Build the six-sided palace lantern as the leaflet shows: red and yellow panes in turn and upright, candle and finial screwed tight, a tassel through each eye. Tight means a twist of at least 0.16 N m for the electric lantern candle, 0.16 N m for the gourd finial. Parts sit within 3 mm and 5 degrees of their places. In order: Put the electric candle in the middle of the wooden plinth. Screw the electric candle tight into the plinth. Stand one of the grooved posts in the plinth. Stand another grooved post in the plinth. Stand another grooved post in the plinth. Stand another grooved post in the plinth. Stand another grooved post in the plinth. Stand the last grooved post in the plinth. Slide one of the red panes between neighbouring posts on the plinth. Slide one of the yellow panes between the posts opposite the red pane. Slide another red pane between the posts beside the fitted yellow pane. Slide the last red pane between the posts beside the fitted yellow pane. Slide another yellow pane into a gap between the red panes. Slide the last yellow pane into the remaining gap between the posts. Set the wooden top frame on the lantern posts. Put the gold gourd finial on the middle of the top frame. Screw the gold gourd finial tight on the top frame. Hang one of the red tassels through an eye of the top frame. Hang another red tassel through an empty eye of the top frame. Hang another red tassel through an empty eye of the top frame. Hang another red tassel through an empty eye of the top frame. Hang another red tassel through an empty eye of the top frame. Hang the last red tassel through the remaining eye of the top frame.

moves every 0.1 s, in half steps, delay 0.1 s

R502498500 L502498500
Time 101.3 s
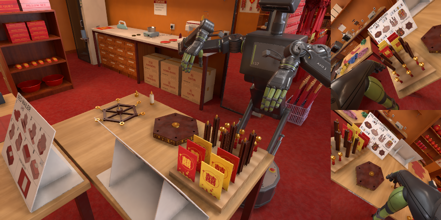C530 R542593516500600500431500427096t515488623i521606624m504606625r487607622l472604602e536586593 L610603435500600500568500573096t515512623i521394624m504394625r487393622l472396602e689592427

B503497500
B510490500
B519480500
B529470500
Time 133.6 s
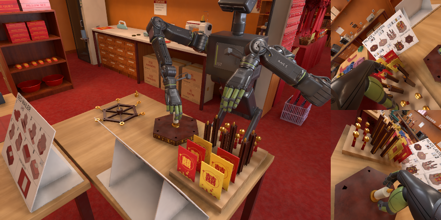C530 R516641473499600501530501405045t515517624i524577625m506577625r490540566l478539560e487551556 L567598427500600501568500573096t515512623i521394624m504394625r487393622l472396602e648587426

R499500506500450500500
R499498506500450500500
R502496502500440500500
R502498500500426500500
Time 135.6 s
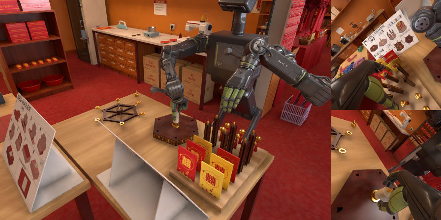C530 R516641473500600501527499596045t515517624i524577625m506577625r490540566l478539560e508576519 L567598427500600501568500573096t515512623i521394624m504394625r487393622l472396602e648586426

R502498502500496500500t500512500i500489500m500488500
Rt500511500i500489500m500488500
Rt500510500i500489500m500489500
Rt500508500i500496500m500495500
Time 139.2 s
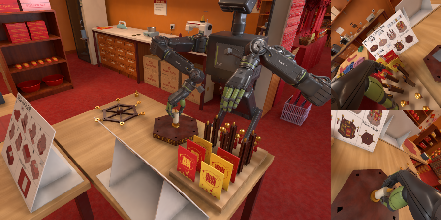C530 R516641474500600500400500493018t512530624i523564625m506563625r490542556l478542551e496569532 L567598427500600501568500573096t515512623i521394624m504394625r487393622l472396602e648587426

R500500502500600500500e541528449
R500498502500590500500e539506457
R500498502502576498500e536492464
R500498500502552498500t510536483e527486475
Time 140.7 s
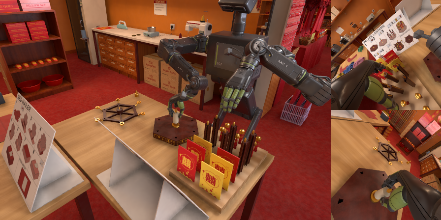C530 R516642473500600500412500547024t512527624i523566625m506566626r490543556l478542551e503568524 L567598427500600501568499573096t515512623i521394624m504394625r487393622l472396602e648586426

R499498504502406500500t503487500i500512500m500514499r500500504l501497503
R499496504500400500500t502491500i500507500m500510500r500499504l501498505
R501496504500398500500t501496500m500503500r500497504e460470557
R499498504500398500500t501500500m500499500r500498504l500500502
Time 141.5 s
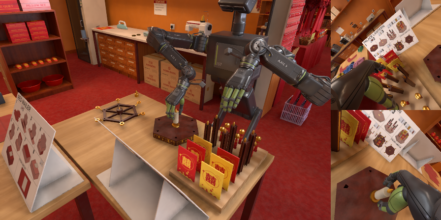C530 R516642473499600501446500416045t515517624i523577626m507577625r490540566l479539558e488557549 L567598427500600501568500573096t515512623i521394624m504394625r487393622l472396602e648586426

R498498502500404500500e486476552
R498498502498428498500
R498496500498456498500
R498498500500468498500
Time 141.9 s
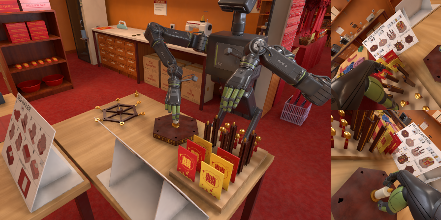C530 R516642474499600501498500400045t515517624i523577626m507577625r490540566l478539559e487553556 L567598427500600500568500573096t515512623i521394624m504394625r487393622l472396602e648586426

R500498500500470500500
R500498500500472500500e520464482
R500498502500470500500
R498496500498470500500e505492493
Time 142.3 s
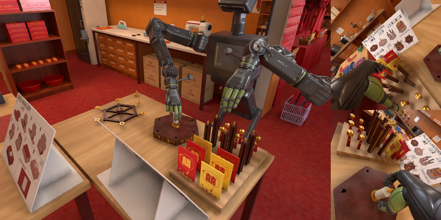C530 R516642474500600501517501402045t515517624i523577626m507577625r490540566l478539559e489548554 L567598427500600501568500573096t515512623i521394624m504394625r487393622l472396602e648586426

R500496500498468502500
R502500502500464500500
R499500504500462500500e462594535
R499498506500462500500
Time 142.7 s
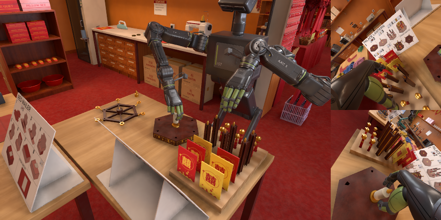C530 R516642473500600500544500410045t515517624i523577626m507577625r490540566l478539559e484558558 L567598427500600501568500573096t515512623i521394624m504394625r487393622l472396602e648586426

R499498504500462500500
R504498501500448500500
R504498501500430500500
R502498500500414500500e511554453
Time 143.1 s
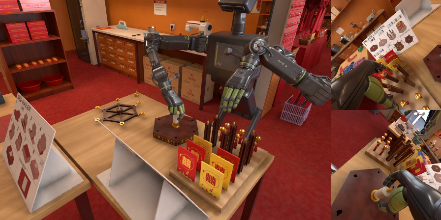C530 R516641473500600500575500434045t515517624i523577626m507577625r490540566l478539559e483571558 L567598427500600500568500573096t515512623i521394624m504394625r487393622l472396602e648586426

R500498500500404500500
R502498500500400502500e535522417
R504500503500396502500
R504498503500396502500
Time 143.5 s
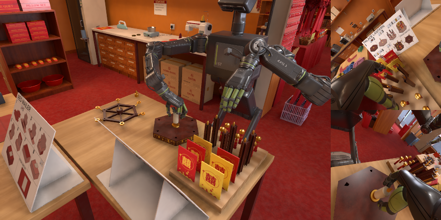C530 R516641473500600499600500500045t515517624i523577626m507577625r490540566l478539559e489577542 L567598427500600500568500573096t515512623i521394624m504394625r487393622l472396602e648586426

R501500504502396502500e561504408
R500498502502396502500 Le496508499
R500498502501396504500e564496423
R501500504501404504500
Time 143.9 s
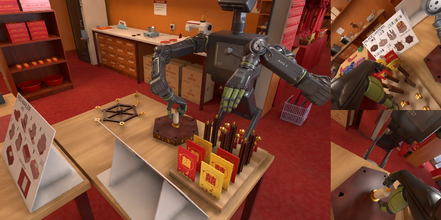C530 R516642473502600500579499562045t515517624i523577626m507577625r490540566l478539559e498578529 L567598427500600501568500573096t515512623i521394624m504394625r487393622l472396602e648586426

R499494504501418504500e545484458
R497496504501440504500
R498500502500470502500
R499504504
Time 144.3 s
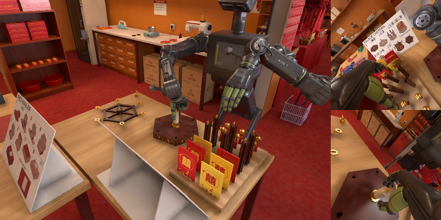C530 R516641473501600501537499593045t515517624i523577626m507577625r490540566l478539559e507576520 L567598427500600500568500573096t515512623i521394624m504394625r487393622l472396602e648586426

hold
R499496504500500502500
Rt500509500i500490500m500491500
R500498502500498500500t500512500i500488500m500488500
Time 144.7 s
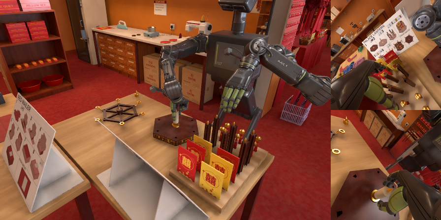C530 R516642473500600501536499593041t515519624i523574626m507575625r490540566l478539559e507576520 L567598427500600501568500573096t515512623i521394624m504394625r487393622l472396602e648586426

Rt500511500i500487500m500488500
R499498504500498500500t500510500i500494500m500490500
Rt500505500i500499499m500498500
Rt501510497i499493498m499496498r500500499
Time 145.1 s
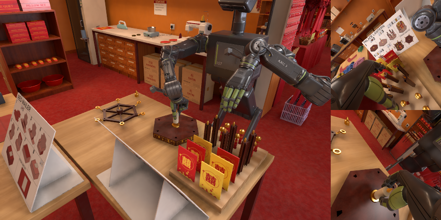C530 R516641473501600501534499594022t515528625i524566626m507564626r490540566l478539559e507576519 L567598427500600500568500573096t515512623i521394624m504394625r487393622l472396602e648586426

R500498502500508500500t502524491i498486495m499490494r500500497l501500497
R500498502500530500500t503525490i498484495m499488494
R499498504498554500500t503527490i498482495m499486495r500500497
R501498504498576500500t504527490m500486495r500500497l501501498e465508532
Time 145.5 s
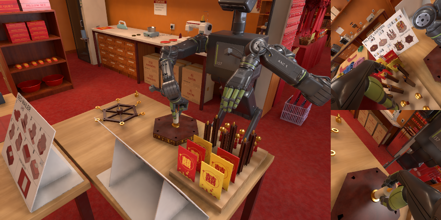C530 R516642473500600501548499588019t514530624i524565625m506564625r490540563l479539557e507577520 L567598427500600501568500573096t515512623i521394624m504394625r487393622l472396602e648586426

R500498502498588500500t504528489i497482494m500486494l501501498
R500498502498594500500t505532486i496481493m500485493r500500497l500500498
R500498502498596500500t506536484i496480492m499483492l500500498e445498571
R500498502498596500500t506537483i496479492r500501497l500500498
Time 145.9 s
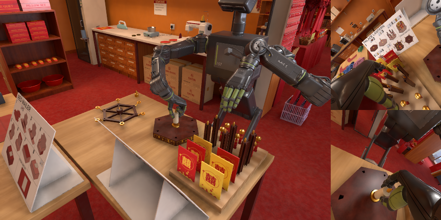C530 R516642473500600500594500533019t514529624i524563626m507563625r490540560l479540554e495578534 L567598427500600501568500573096t515512623i521394624m504394625r487393622l472396602e648586426

R500498502498594500500l500501498
R499498504498592500500t507537483l500501498e456492579
R499498504498594500500r499501498
R499498504498594500500
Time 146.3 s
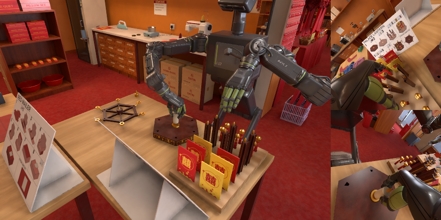C530 R516642473499600500594501465018t514529624i524563626m507563625r490541557l479541552e485576551 L567599427500600501568499573096t515512623i521394624m504394625r487393622l472396602e648587426

R500498502498590500500e480462557
R500498502500582500500r500502499l500501499e491442537
R500498502500574500500e501426515
R500498502498564500500
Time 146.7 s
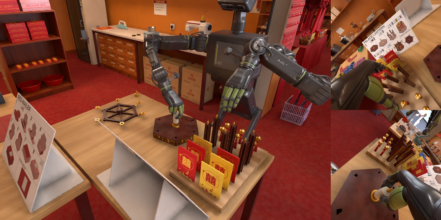C530 R516642473499600501556501417018t514529624i524563626m507563625r490543556l478542551e483565559 L567598427500600500568500573096t515512623i521394624m504394625r487393622l472396602e648586426

R502498502498550500500
R502498502500544500500
R502500502502544500500e513464486
R504500503502546498500e495514505
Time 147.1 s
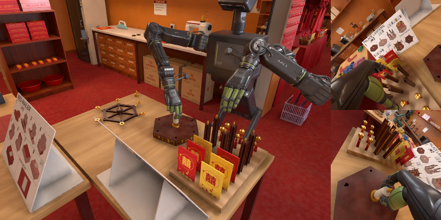C530 R516642474499600500528501404018t514529624i524563626m507563625r490543556l478542550e486554557 L567598427500600500568500573096t515512623i521394624m504394625r487393622l472396602e648586426

R503500505500560498500e480562518
R501500504500572500500t509536483e482580511
R502500502500582500500
R502500502500590500500
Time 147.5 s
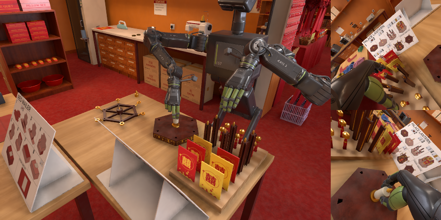C530 R515641474500600500475500403018t515529624i524564626m507562625r490543556l478542550e483565558 L567598427500600500568499573096t515512623i521394624m504394625r487393622l472396602e648586426

R504500503500584500500e517520444
R502500500500568500500
R502500500500544500500
hold
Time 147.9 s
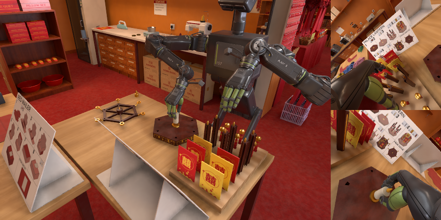C530 R516641474500600499432499426018t515529624i524563626m507562625r490543556l478542550e486568549 L567598427500600500568500573096t515512623i521394624m504394625r487393622l472396602e648586426

hold
R502498500502514500500
R502498500502528500500
R502498500500534500500
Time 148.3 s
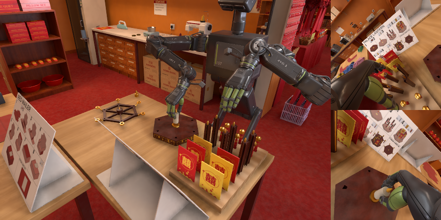C530 R516641474499600500425500434018t515529624i524563626m507562625r490543556l478542550e487569546 L567598427500600500568500573096t515512623i521394624m504394625r487393622l472396602e648586426

R502498500500536500500e514502470
R502498500500536500500
R502498500502536500500
R502498500502536498500
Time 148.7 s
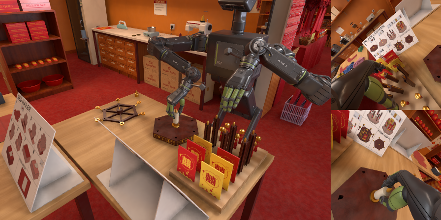C530 R516641474499600500410499456018t515529624i524563626m507562625r490543556l478542550e490570540 L567598427500600500568500573096t515512623i521394624m504394625r487393622l472396602e648586426

R502498500500536498500
R502498500500536500500
R502498500500536500500
R502498500500536498500e517508475
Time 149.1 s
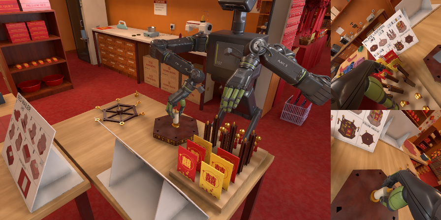C530 R516641474499600500402499480018t513529624i524563626m507562625r490543556l478542550e493573535 L567598427500600500568500573096t515512623i521394624m504394625r487393622l472396602e648586426

R502498500500538498500
R500498502500538498500
R502498502502536498500t512536484
R502498502502536498500
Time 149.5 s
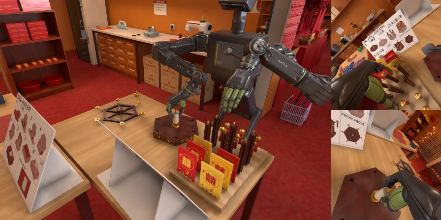C530 R516641473499600500400499506018t511530624i525562626m507563625r490543556l478542550e496575531 L567598427500600501568500573096t515512623i521394624m504394625r487393622l472396602e649586426

R502498502500538498500t514535484e519498475
R501498504500538498500e519486475
R501498504500536498500t516534485i496481492m499484492
R502498502502528498500
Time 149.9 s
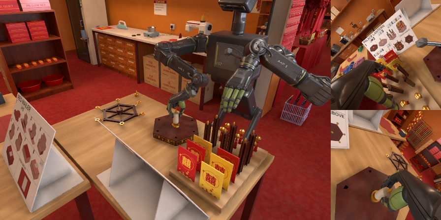C530 R516642473500600500405500531018t510530624i525562626m507563625r490543556l478542550e500574527 L567598427500600500568500573096t515512623i521394624m504394625r487393622l472396602e648586426

R502498502502520498500t517533485e511496488
R502498502500514500500
R500498502500498500500t518534484m498483492
hold
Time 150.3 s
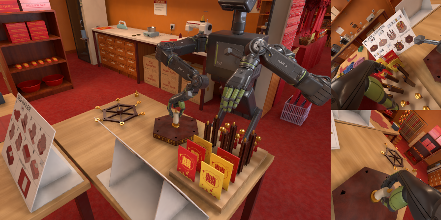C530 R516642473499600500407499538018t510530623i526562625m508563625r490543556l478542550e501573525 L567598427500600500568500573096t515512623i521394624m504394625r487393622l472396602e648586426

Rt519534484i495481492
hold
R500498502
Rt514528489i496484494m498486494
Rt507511497i498494498m499495498
R500500502t500499500i500501500m501501500
Rt500497500i500503500m501503500
R501494504t501496500i500505500m501505500
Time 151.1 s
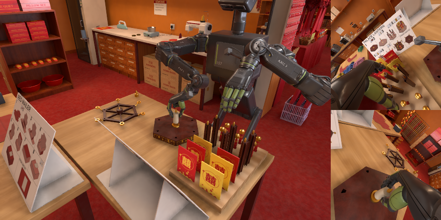C530 R516642473499600501407499536021t509528624i526563626m507564625r490543556l478542550e501573526 L567598427500600501568500573096t515512623i521394624m504394625r487393622l472396602e648586426

R502478502t504486500i501516499m500516500r500499502l500499501e502476498
R500460502t504485500i499517499m500517500r500498506l501498505e502460500
R501440504t504489501i498511500m499510500r500498504l500498504e506438501
R501428506t502496500r500499507l501499506e509424504
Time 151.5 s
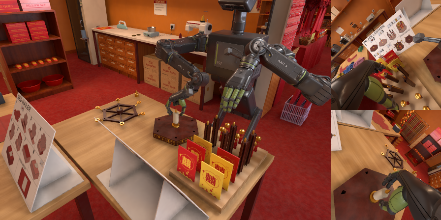C530 R516638473500600500407499537046t512517624i526577625m507578625r490542558l478541552e501569526 L567598427500600501568500573096t515512623i521394624m504394625r487393622l472396602e648586426

R502430502r500499505e513424505
R502446502t501501500m500499500r500499505l501499504
R499468504r500500502l500500502
R497488504r500500501l500500501
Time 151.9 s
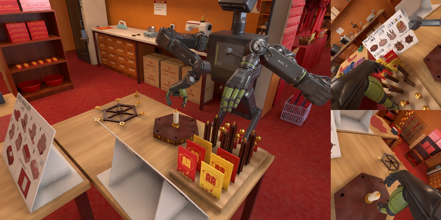C530 R516623473499600501407499537053t515513624i524581626m506581625r490540566l479539559e503554527 L567598427500600500568500573096t515512623i521394624m504394625r487393622l472396602e648586426

hold
hold
R502498502
Li499500500m500505500r500501500
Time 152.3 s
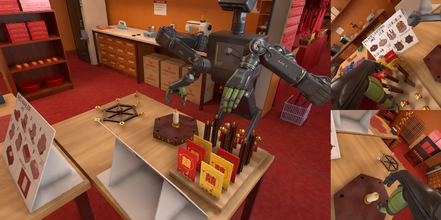C530 R516623474500600501407499537052t515513624i524581626m506580625r490540566l479539559e503554527 L567598427500600501568500573096t515512623i521394624m504394625r487393622l472396602e648586426

Li497500500m500529496r500518501l500505503
Li496500500m501553477r501547490l503533506
Li495500500m502552460r502562461l507560489
Lm502531456r502544450l507557460
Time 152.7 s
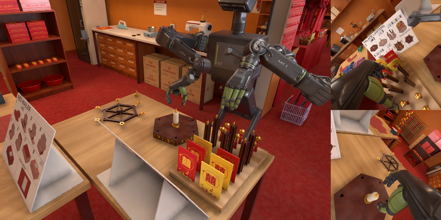C530 R516623473500600501407499537052t515513624i524581626m506580625r490540566l479539559e503554527 L567598427500600501568500573077t515512623i517395624m505446603r488443609l476432607e648586426

Lm501510472r501517458l502529455
Lm500501489l500504471
Lm500500497r501500493l500498489
Ll501500496
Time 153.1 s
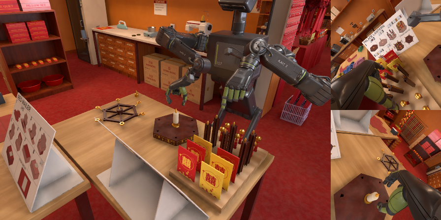C530 R516623473500600501407499537052t515513624i524581626m506580625r490540566l479539559e503554527 L567598427500600501568500573072t515512623i515395624m506456575r490460567l478461562e648586426

R487494512498498500500 L495498505500510500500t500489502i500517502
R466486526498492500500 L484498509500526500500
R443478542500484500500e466466557 L473498513500544500500t500486501i500514501
R422472556500480500500e462450578 L464498515500558500500t500490500i500510500
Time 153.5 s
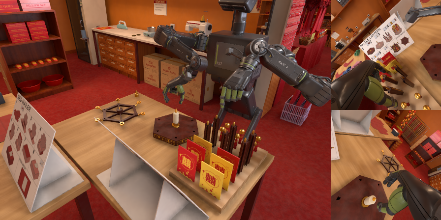C530 R509621478500600500405500531052t515513624i524581626m506580625r490540566l479539559e498551534 L564598428500600501580499559052t515501625i515411626m506456575r491460566l479461560e648587426

R412466564500478500500e454458599 L466506516500556502500t500491500i500510500
R407464569500474500500e452478611 L475518513500544502500t500491500i500510500
R405466567500474500500e457490616 L484538509500528500500t500491500i500504500
R405466569500474500500e462504621 L493558505500516500500t500492500i500504500
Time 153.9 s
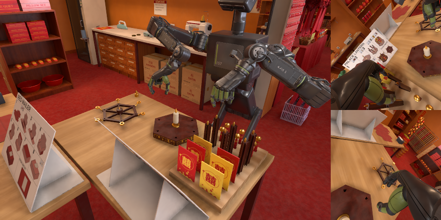C530 R490614492500600500401500514052t515513624i524581626m506580625r490540566l479539559e489545557 L558603430500600501595500530035t515489625i515422626m506456575r491460566l479461560e647590427

R405466569500476500500 L497570504t500502499i500503499m500500499
R407466567500476500500 L501572504500502502500t500498499i501509499m500500498r500500498l500500499
R405466567500474500500 L502566502t500497500i500501500m500501500r499500500
R405466567500474502500 L502552502t500495500
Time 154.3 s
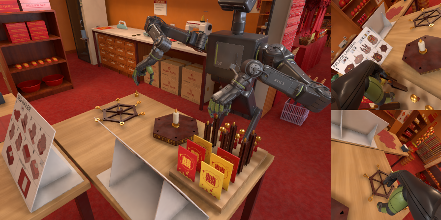C530 R469607506501600500400501495052t515513624i524581626m506580625r490540566l479539559e484548583 L558618431500600500596500527028t515486624i516428625m506456574r490460565l479461559e652596429

R405466567500476502500e505520597 L502536502i499500500
R408466565500476502500e510518582 Li500498500
R419468557500478502500 Lm500499500
R436474546500482500500 Li500498500
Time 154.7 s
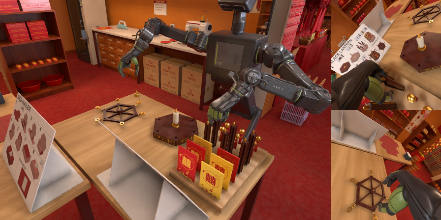C530 R452601518500600500402500479052t515513624i524581626m506580625r490540566l479539559e485551598 L558623431500600500596500527026t515483624i515426625m506457575r490460566l478461559e653598430

R457482530500488500500 L502498500
R483490515500494502500
hold
hold
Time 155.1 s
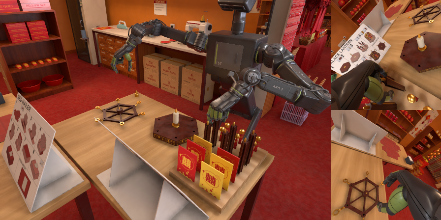C530 R444598523500600500404500472052t515513624i524581626m506580625r490540566l479539559e487555606 L558623431500600500596500527027t515483624i515424625m506456574r490460566l478461559e653598430

hold
R502498500
Lt500494500i500506500
L500498502t500488500i500512500
Lt500488500i500512500
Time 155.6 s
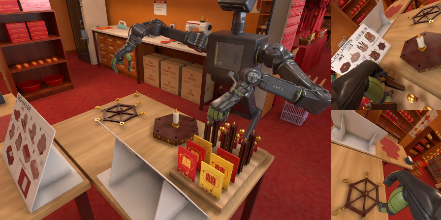C530 R444598523500600500404500472052t515513624i524581626m506580625r490540566l479539559e487555606 L558623431500600500596500527023t515480624i515427625m506456574r490460566l478461559e653599430

L500498502t500490500
Lt500497499i500505499m500500499r500500499
L502496500t500493497i501509497m500500497r500500497l501499498
L502490500t501488496i503515495
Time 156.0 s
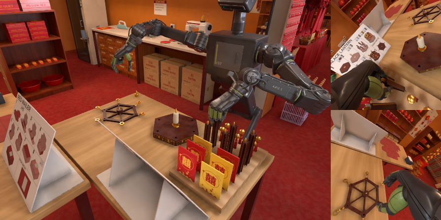C530 R444598523500600500404500472052t515513624i524581626m506580625r490540566l479539559e487555606 L557623431500600500596500527011t515472624i515435626m506456574r490460566l478461559e652599430

L502468500i502513496m500500497r500500497l501499497
L502446500t501486496m500500497r500500497
L501434504m500500497l500500498
L498436508500502498500m500500497r500500497l500500498
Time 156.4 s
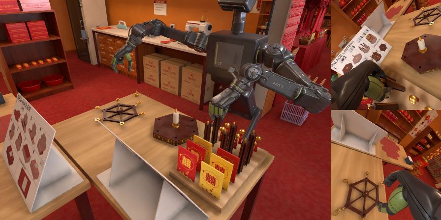C530 R444598523500600500404500472052t515513624i524581626m506580625r490540566l479539559e487555606 L557615431500600500596500527010t515471624i515437625m506456570r490460562l479460556e650595428

L490454518500508498500t501487497m500500497l500500498
L481478533500512500500m500500497r500499497l500499498
L471492551500518500500
L462496568500524500500m500500497r500499497l500499498
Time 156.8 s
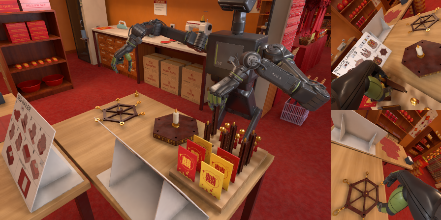C530 R444598523500600500404500472052t515513624i524581626m506580625r490540566l479539559e487555606 L554607436500600500598500521010t515471624i515437625m507456566r490459559l478459553e643593427

L453498584500530500500
L444498597500534502500
L441496604500538502500m500499498r500499499l500499499
L440496606500538500500
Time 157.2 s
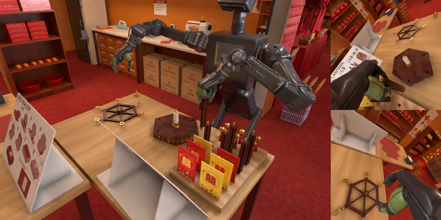C530 R444598523500600500404500472052t515513624i524581626m506580625r490540566l479539559e487555606 L543607455500600500600500498010t515471624i515437625m507456564r490459557l478459552e626595429

L440498608502538500500
L440498606502538500500
L443498601500538502500
L446496595500534502500
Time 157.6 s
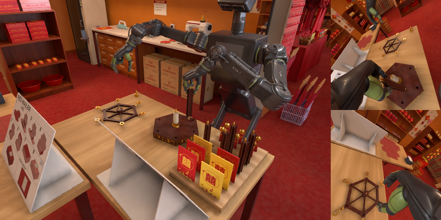C530 R444598523500600500404500472052t515513624i524581626m506580625r490540566l479539559e487555606 L529607478501600500595499469010t515471624i515437625m507455562r490458556l478458551e605595435

L453496582502528502500
L462498566502524500500
L477504546500518502500
L486510532500512502500
